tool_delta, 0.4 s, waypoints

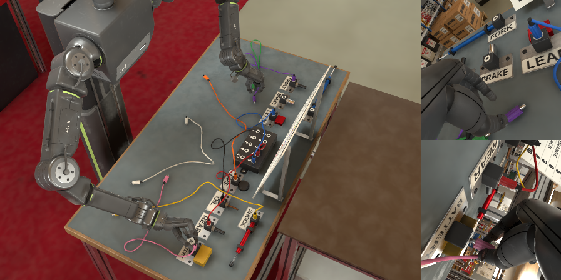R -92 1328 645, 52 39 -76, 83 0 56, 1, tips 11 30 105, 13 50 106, 6 37 55, -8 35 49, -18 34 45. L 141 1329 1315, 0 100 1, -100 0 -1, 13, tips 13 -22 105, 13 -57 105, 5 -37 62, -9 -34 55, -17 -33 50. Base. Camera 1381, -2 78 63, 100 3 0

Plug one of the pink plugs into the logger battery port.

R503498498500500500499t502509497i501491497m500500501r500499501l500500500 L500500500500500500501t500500500i499500500m500500499r500500500l500500500 B500500500
